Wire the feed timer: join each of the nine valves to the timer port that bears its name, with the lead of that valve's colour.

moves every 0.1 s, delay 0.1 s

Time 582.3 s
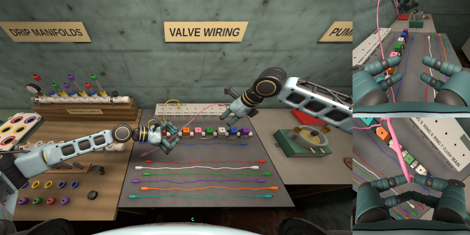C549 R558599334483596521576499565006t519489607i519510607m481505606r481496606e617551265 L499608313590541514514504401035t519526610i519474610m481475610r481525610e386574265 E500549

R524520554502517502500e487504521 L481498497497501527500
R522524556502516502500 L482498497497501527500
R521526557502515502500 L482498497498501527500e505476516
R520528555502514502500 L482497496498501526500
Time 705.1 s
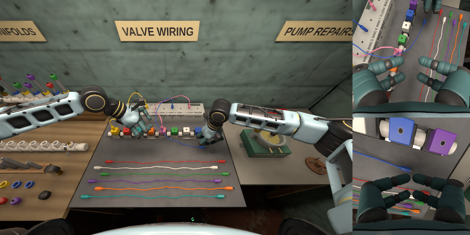C549 R539630319500600500597500526000t519493609i519508609m481508609r481492609e603561280 L471599321557581516527500404023t519520609i519481609m481481609r481519609e380549263 E500549

R501522500t500502498i500497498m500497498r500503498
R500528499500499500500t500504497i500493495m500493496r500506496
R500530499t500502498i500497497m500497498r500503498
R501530499t500502499i500497498
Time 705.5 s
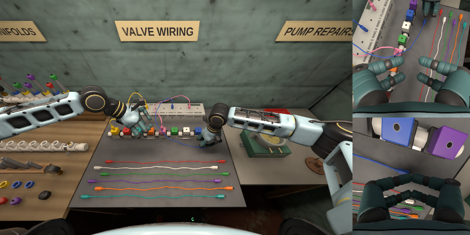C549 R539637320500600500596500528000t519494609i519506609m481506609r481494609e602565281 L471599321557581516527500404023t519520609i519481609m481481609r481519609e380549263 E500549

R501528498
R501522498i500498498m500498498r500502498
R500515497t500501499
R500509494
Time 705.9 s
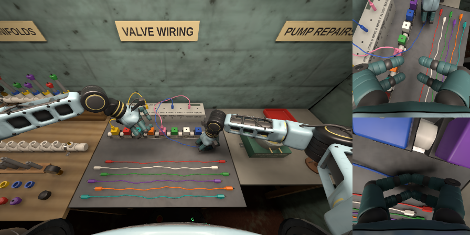C549 R539646319500600500596500528000t519494609i519507609m481506609r481494609e601568280 L471599321557581516527500404023t519520609i519481609m481481609r481519609e380549263 E500549

R499504490m500499499
R499501485i500498499r500502499e503498498
R499500482
R499500483
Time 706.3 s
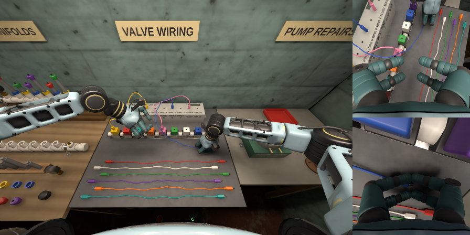C549 R539647316500600500596500528000t519494609i519507609m481507609r481494609e602568280 L471599321557581516527500404023t519520609i519481609m481481609r481519609e380549263 E500549

R499500486
R500500491
hold
Rt500500499
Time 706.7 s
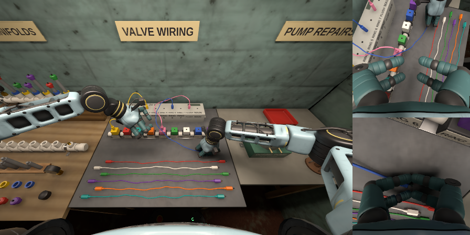C549 R539647312500600500596500528000t519494609i519507609m481507609r481494609e603568279 L471599321557581516527500404023t519520609i519481609m481481609r481519609e380549263 E500549

Ri500499498
hold
Ri500499499
R500497499t500499500i500500499m500500499r500500499
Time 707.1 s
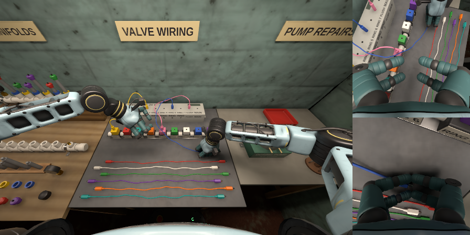C549 R539647312500600500596500528000t519494608i519507608m481507609r481494609e603568279 L471599321557581516527500404023t519520609i519481609m481481609r481519609e380549263 E500549

R500493500t500495501i500504501m500504500r500496500
R500487501500499500500t500491501i500509501m500509500r500491500
R500481501499498499500t500490501i500510501m500509501r500490501
R500479501498494498500t500494500i500507500r500492500
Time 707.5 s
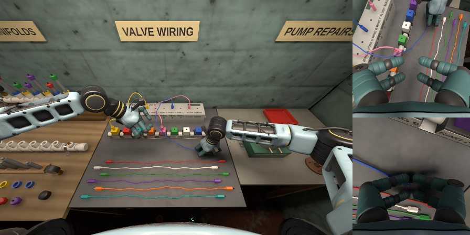C549 R539644312500600500596500529012t519486609i519514609m481513609r481487609e603567279 L471599321557581516527500404023t519520609i519481609m481481609r481519609e380549263 E500549

R500482500497489496500r500496500
R499488500496484495500i500501500m500501500
R499493500495481494500
R499496500495479494500i500499500
